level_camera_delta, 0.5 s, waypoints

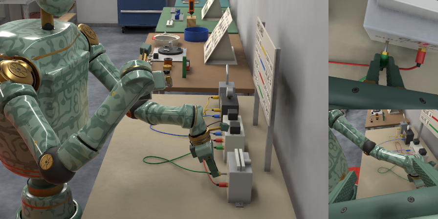R -46 461 1329, 10 40 91, 99 -13 -5, 110. L 164 799 1443, 38 93 -3, -7 0 -100, 14. Base. Camera 851, 0 37 93, 100 0 0

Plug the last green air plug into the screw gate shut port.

R500500500 L518500499500500500486 B500500500
